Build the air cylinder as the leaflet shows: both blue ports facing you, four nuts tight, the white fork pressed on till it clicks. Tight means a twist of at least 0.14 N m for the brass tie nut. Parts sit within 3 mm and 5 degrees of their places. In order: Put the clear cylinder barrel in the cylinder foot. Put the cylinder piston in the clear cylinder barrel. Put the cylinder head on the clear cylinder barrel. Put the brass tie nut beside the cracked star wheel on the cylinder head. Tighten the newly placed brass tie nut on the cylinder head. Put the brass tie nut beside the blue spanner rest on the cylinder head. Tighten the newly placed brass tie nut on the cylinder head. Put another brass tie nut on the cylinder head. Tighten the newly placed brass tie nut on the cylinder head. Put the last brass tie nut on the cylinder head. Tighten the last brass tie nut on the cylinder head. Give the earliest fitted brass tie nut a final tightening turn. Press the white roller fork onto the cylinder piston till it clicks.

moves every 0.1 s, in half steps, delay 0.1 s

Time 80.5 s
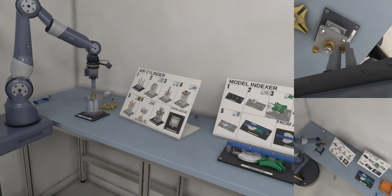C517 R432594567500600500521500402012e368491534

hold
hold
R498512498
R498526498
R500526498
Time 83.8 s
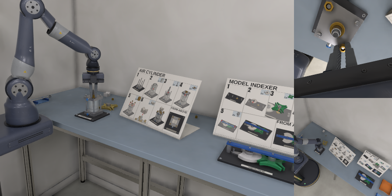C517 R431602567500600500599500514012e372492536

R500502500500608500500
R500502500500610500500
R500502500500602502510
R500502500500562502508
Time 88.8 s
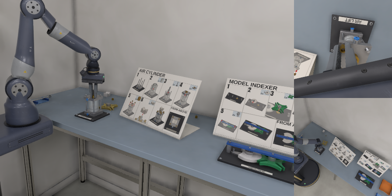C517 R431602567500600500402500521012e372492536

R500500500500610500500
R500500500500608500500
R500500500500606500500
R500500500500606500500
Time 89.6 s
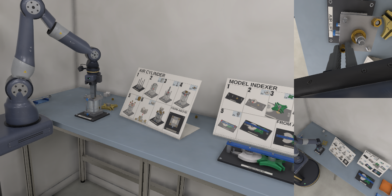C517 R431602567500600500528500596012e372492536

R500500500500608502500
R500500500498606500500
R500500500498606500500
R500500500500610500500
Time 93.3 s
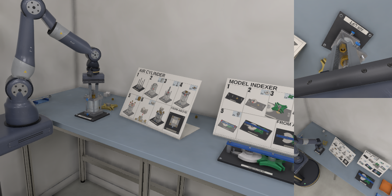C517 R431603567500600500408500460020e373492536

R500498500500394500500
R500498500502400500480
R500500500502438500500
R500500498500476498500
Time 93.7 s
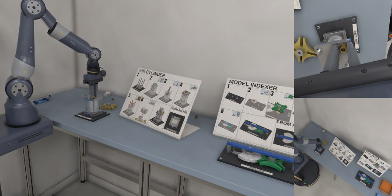C517 R431602567499600500464500407020e373492536

R500500500
R500500500500500500500
hold
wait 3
R500500500500546500500
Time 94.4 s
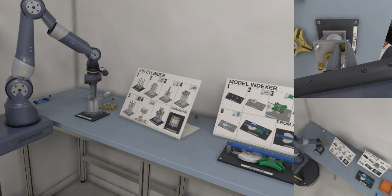C517 R431602567500600500475500403012e373492536

R500500500500592500500
R500500500500606500500
R500500500500606500500
R500500500498608500500
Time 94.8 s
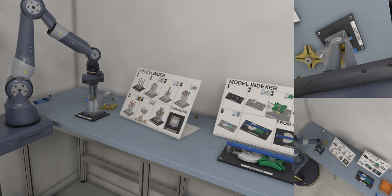C517 R431602567500600500428500430012e373492536

R500500500498608500500
R500500500500608500500
R500500500500606500500
R500500500500606500500
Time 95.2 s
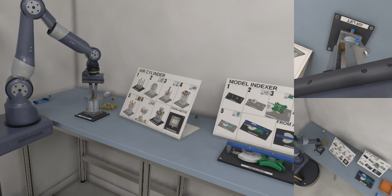C517 R431603567500600500400500505012e372492536

R500500500500606500500
R500500500500608500500
R500500500500608500500
R500500500500606502500
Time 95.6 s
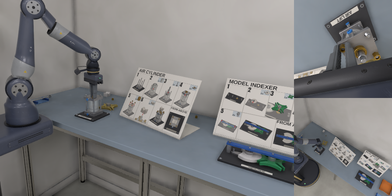C517 R431603567500600500428500569012e372492536

R500500500500606502500
R500500500500606500500
R500500500498606500500
R500500500498606500500
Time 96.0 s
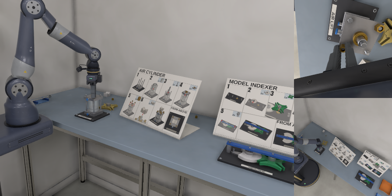C517 R431603567500600500512500599012e373492536

R500500500500606500500
R500500500500606500500
R500500500500606500500
R500500500500608500500
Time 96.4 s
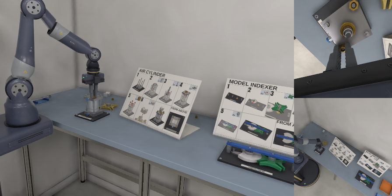C517 R431603567500600500580500560012e373492536

R500500500500606500500
R500500500500606500500
R500500500498608500500
R500500500498606500500
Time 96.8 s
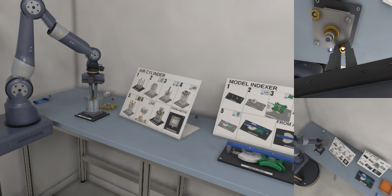C517 R431603567500600500600500492012e373492536

R500500500500598500510
R500500500500562500508
R500500500500522500500
hold
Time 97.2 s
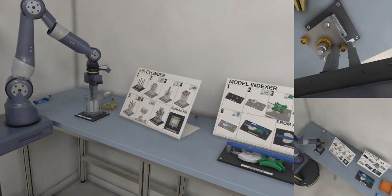C517 R431603567500600500566500425020e373492536

hold
hold
R500500498500454500500
R500500498500408500500
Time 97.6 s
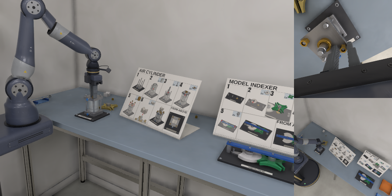C517 R431603567500600500565500424020e373492536

R500500500500392500500
R500498500500390500500
R498498500500392500500
R498500500502392500500
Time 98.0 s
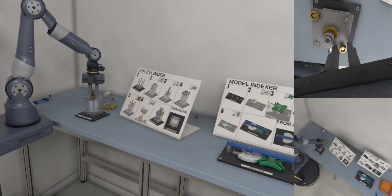C517 R431603567500600500600500500020e373492537

R500500500502392500500
R500500498500390500500
R500500498500390500500
R500500500500392500500
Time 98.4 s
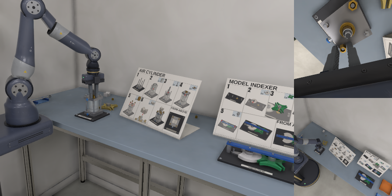C517 R431603567500600500567500574020e373492536

R500498500500392500500
R500498500500392500500
R500500500500390500500
R500500500500392500500
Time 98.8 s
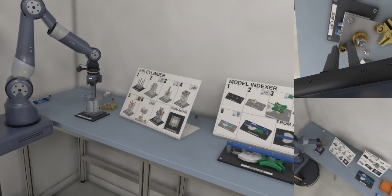C517 R431603567500600500491500600020e373492536

R500500498500390500500
R500500498502390500500
R500500500502392500500
R500500500500392500500
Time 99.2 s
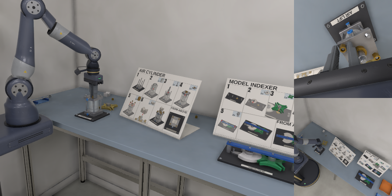C517 R431603567500600501420500560020e373492536

R500500500500392500500
R500498498500392500500
R500498498500390500500
R498500500500392500500
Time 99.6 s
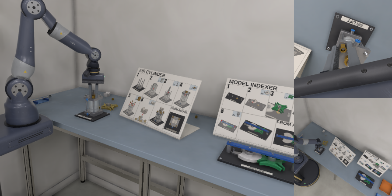C517 R431603567500600500402500481020e373492536

R498500500500392500500
R500500500502392500500
R500500500502392500500
R500500498500398500480
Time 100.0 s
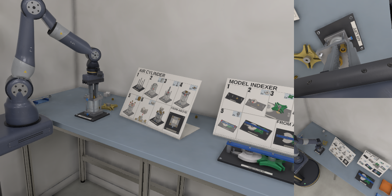C517 R431603567499600500447500415020e373492537

R500498498500438500500
R500498500500476500500
hold
hold
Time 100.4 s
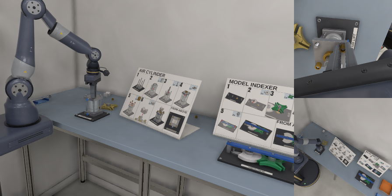C517 R431603567499600500484500401012e373492537

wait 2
R500500500500546498500
R500500500500592498500
R500500500500608500500
R500500500500608500500
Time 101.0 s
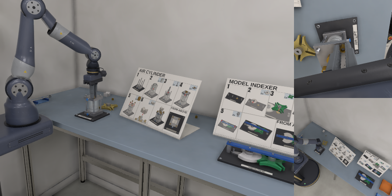C517 R431603567500600500461500408012e373492536

R500500500500610500500
R500500500498610500500
R500500500498610500500
R500500500500608500500
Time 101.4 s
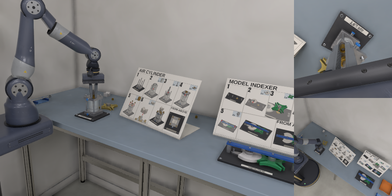C517 R431603567500600500405500467012e373492536

R500500500500610500500
R500500500500610502500
R500500500500608502500
R500500500500610500500
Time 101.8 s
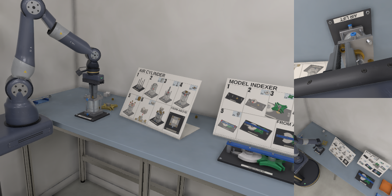C517 R431603567500600500412500548012e373492536

R500500500500608500500
R500500500500610500500
R500500500500608500500
R500500500500606500500
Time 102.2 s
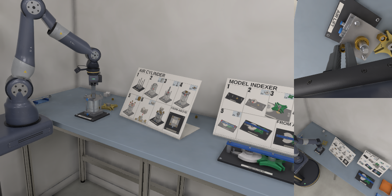C517 R431603567500600500487500599012e373492536

R500500500500608500500
R500500500500608502500
R500500500500610502500
R500500500498610500500
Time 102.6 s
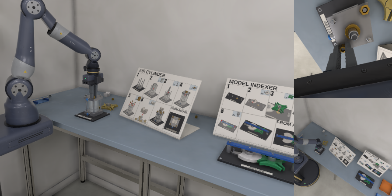C517 R431603567500600500564500577012e373492536

R500500500498608500500
R500500500500608500500
R500500500500610500500
R500500500500608500500
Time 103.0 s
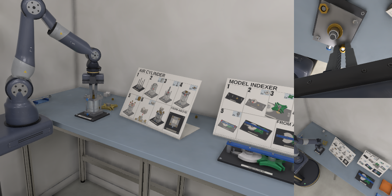C517 R431603567500600500600500503012e373492537

R500500500500610500500
R500500500498602500510
R500500500498562500508
R500500500500522500500
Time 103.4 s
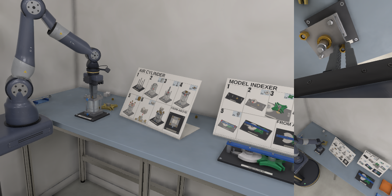C517 R431603567500600500578500437012e373492537

hold
hold
hold
R500498500500452500500
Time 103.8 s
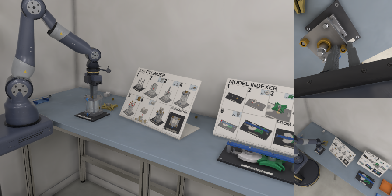C517 R431603567500600500565500424020e373492537

R500498500500406500500
R500500500500392500500
R500500498502392500500
R500500498502390500500
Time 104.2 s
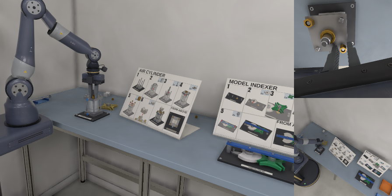C517 R431603567500600500595500469020e373492537

R498500500500390500500
R498500500500392500500
R500500500500392500500
R500498498500392500500
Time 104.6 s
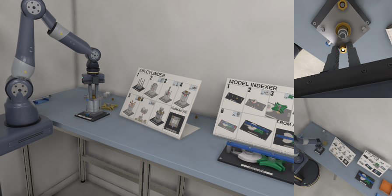C517 R431603567500600500587500550020e373492537

R500498498500392500500
R500500500502390500500
R500500500502390500500
R500500498500392500500
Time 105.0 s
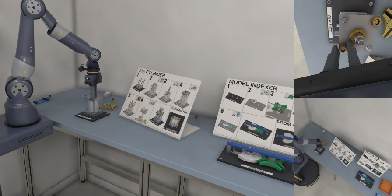C517 R431603567500600501511499599020e373492536

R500500498500392500500
R500500500500392500500
R500500500500390500500
R500498500500392500500
